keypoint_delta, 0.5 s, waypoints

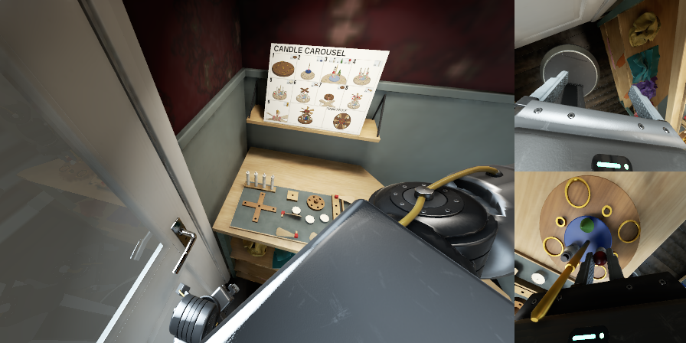R 573 661 288, 12 99 7, 53 0 -85, 22. L -111 689 91, 9 97 24, 72 -23 66, 110. Base. Head -38 47. Camera 748, 0 73 69, 100 0 0

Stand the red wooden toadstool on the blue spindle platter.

R500507500513500481489500519 L501500499500499501499499502 B500500500
